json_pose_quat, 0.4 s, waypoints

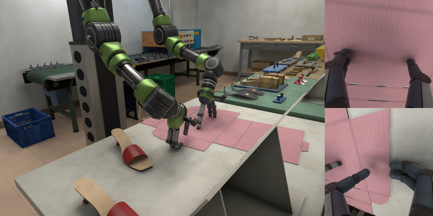R 536 -171 810, 0 33 -94, 2 -94 -33, 39, tips 0 -27 129, 12 29 131, -12 29 131. L 535 34 816, 0 0 -100, 2 -100 0, 126, tips 0 75 146, 12 -75 147, -12 -75 146. Base. Camera 924 -817 1213, -56 76 -34, 81 58 -4
{"right": {"position": [0.536, -0.171, 0.810], "rotation": [0.168, -0.986, -0.008, 0.000], "gripper": 0.039, "thumb": [0.000, -0.027, 0.129], "index": [0.012, 0.029, 0.131], "middle": [-0.012, 0.029, 0.131]}, "left": {"position": [0.535, 0.034, 0.816], "rotation": [0.001, -1.000, -0.010, -0.001], "gripper": 0.126, "thumb": [0.000, 0.075, 0.146], "index": [0.012, -0.075, 0.147], "middle": [-0.012, -0.075, 0.146]}, "base": [0.000, 0.000, 0.000]}

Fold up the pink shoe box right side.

{"right": {"position": [0.535, -0.165, 0.813], "rotation": [0.174, -0.985, -0.008, 0.002], "gripper": 0.024, "index": [0.012, 0.023, 0.130], "middle": [-0.012, 0.022, 0.131]}, "left": {"position": [0.534, 0.034, 0.811], "rotation": [0.000, -1.000, -0.010, 0.000], "gripper": 0.117, "thumb": [0.000, 0.074, 0.145], "index": [0.012, -0.070, 0.148], "middle": [-0.012, -0.070, 0.148]}}
